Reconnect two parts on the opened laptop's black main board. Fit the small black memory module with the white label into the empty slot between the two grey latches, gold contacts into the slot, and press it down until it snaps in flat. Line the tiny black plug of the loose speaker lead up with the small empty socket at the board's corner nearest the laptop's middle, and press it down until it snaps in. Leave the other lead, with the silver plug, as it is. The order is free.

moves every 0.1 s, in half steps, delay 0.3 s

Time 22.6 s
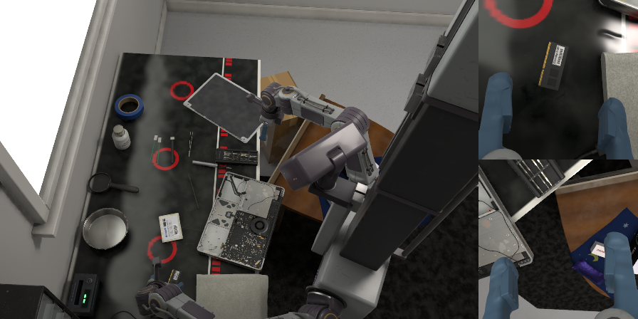C558 R537827478500600500540500592072e588760436 L461851353514584553597500475072e511791299

L500500588501512502500 B497509524
L501500583501512502500 B497508523
L502500582500512500500 B497508521
L503500578500512500500 B497507520
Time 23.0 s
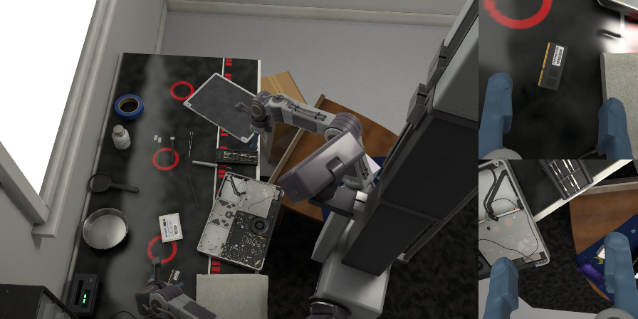C558 R529827469500600500533500594072e582760431 L461851353514584553597499475072e512792299

L501500574500510500500 B497507519
L501500570503510501500 B497506518
L502502563500508500500 B498506516
L502500556500508500500 B498505514
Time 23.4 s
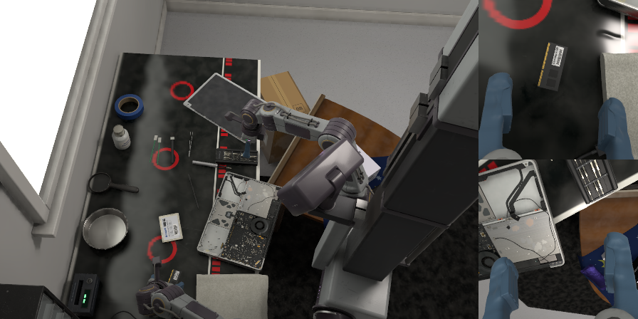C558 R522827461500600500527500596072e578760427 L461851354514584553597500474072e514795301

L501500550500508500500 B498505513
L502500543 B498504511
L502502534501504502500 B499503509
L502500528501504502500 B499502506
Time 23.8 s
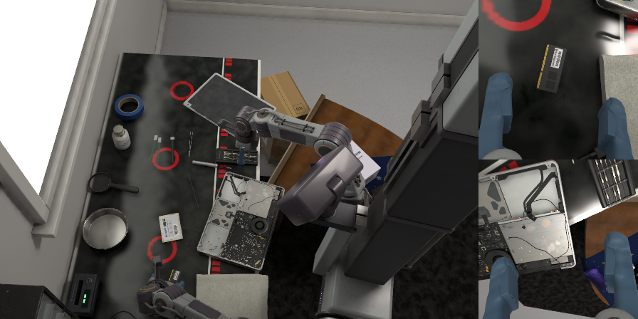C558 R518827455500600500522500597072e575760423 L462851354514584553597500474072e515797303

L501500522 B499502504
L500500513
L501500506
hold
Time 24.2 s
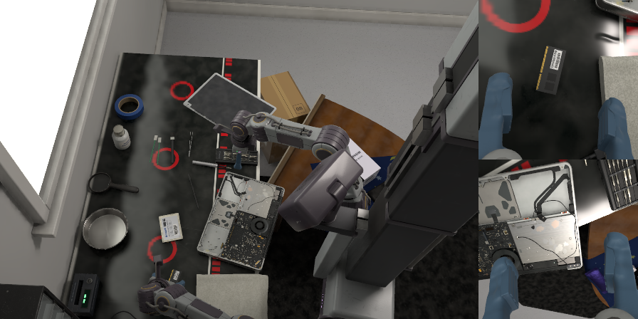C558 R516827452500600500520500598072e574760422 L462851355514584553597500474072e516798304

hold
hold
hold
R503516488500516500464
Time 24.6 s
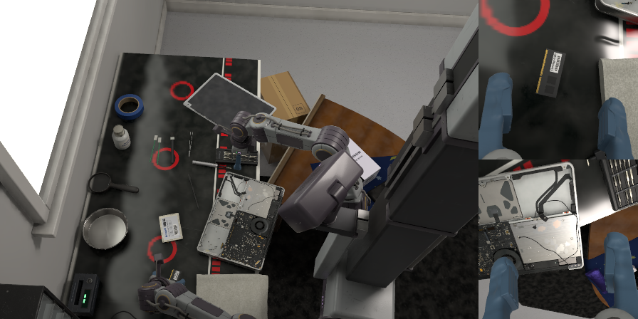C558 R515827452500600500520500598072e574760421 L462851356514584553596500473072e516799305

R506530475500532500500
R508544465500544500500
R511548462500550500500
R510550460500552500500
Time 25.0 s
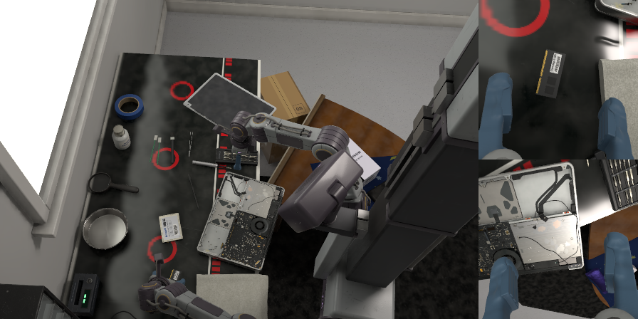C558 R516828451500600500524500597071e574760421 L462851356514584553596500473072e516799305

R510550460500552500500
R510550460500552500500
R510550460500552500500
R510550460500552500500
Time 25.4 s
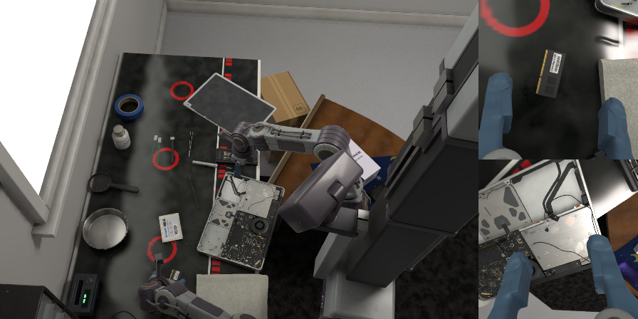C558 R517836445500600500548500588038e575760422 L462851356514584553596500473072e516799305

R510550460500552500500
R510550460500552500500
R510550460498552501500
R510550460498552501500
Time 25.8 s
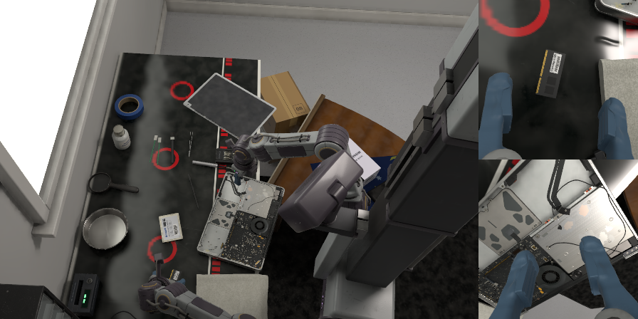C558 R519843439500600500571500571036e575760423 L462851356514584553596500473072e516799305

R510552460498552501500
R511552462500550500500
R509554463500544500500
R510558465500532500500
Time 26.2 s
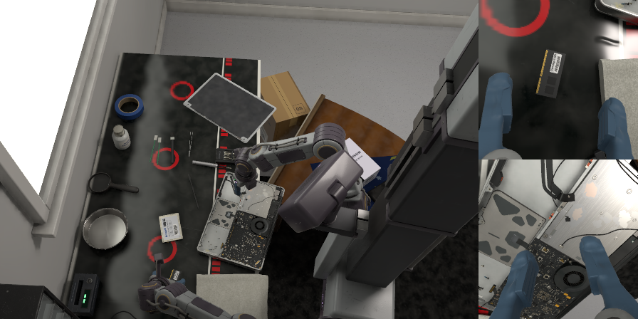C558 R520851433500600500588500548036e573762425 L462851356514584553596500473072e516799305

R509558467
R506544475
hold
hold
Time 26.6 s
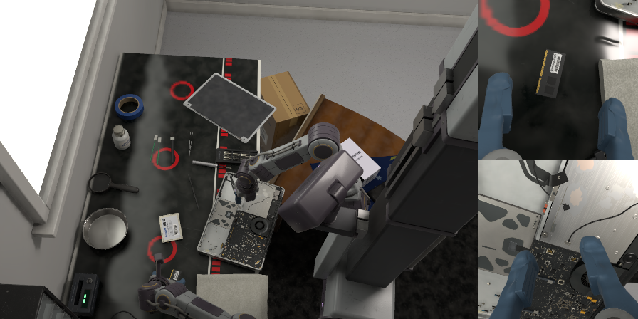C558 R522860427500600500596500528036e569765426 L462851356514584553596500473072e516799305

hold
hold
R500504515503494503472
R500508529508488503500
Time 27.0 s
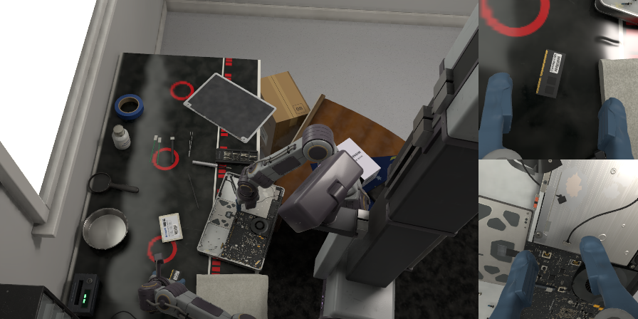C558 R522864424500600500597500526036e567766426 L462851356514584553596500473072e516799305

R501510541511484504500
R501510546513484505500
R502510543513484505500
R502510539513484505500
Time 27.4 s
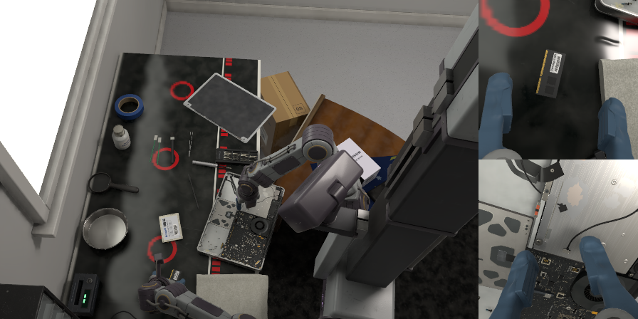C558 R522865428499600503595500530031e567766426 L462851356514584553596500473072e516799305

R501512530511486504500
R502514523
hold
hold
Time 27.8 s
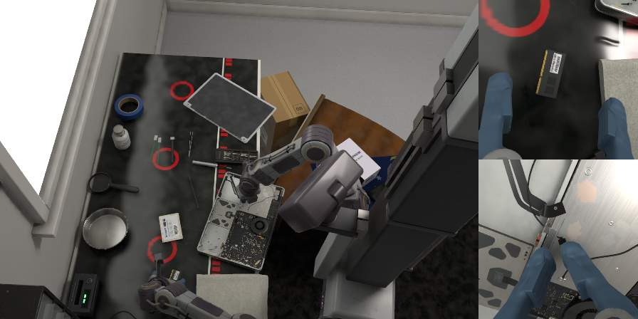C558 R523867433496600508593500537006e566766426 L462851356514584553596500473072e516799305

hold
hold
R498504501
R498506501
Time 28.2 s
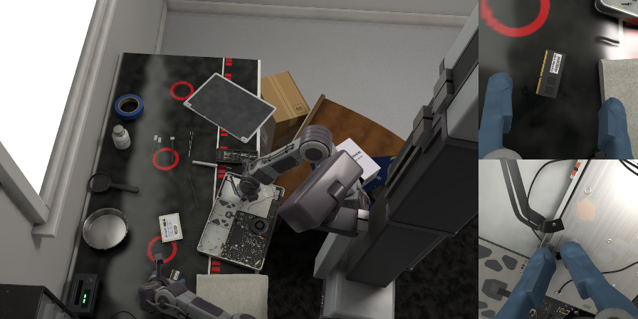C558 R523868436495599510592500540006e566767426 L462851356514584553596500473072e516799305

R498508501502498499500
R500508500
R500508500
R500508500
hold
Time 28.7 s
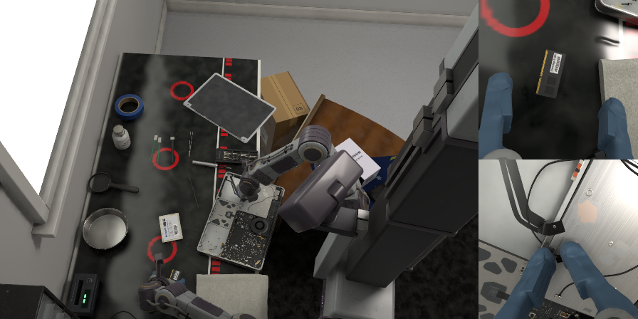C558 R523869436495599511591500540006e565767426 L462851356514584553596500473072e516799305

R500506500500498500495
hold
hold
hold
hold
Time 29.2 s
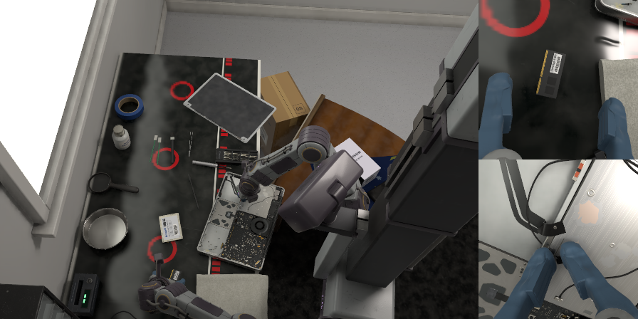C558 R522870436495599511591500541004e564767426 L462851356514584553596500473072e516799305

hold
hold
hold
hold
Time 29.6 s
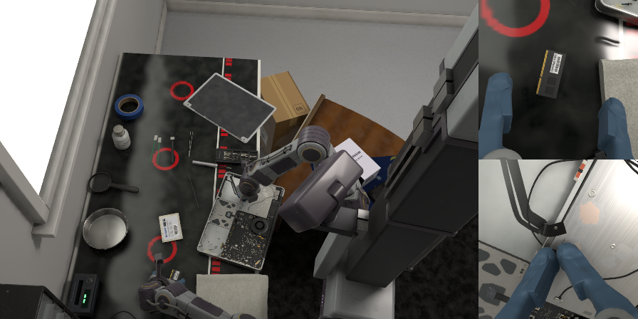C558 R522870436495599511591500541000e564767426 L462851356514584553596500473072e516799305

hold
R500502500
R500500500
R500496500
R500494500
R500490500
R500490500
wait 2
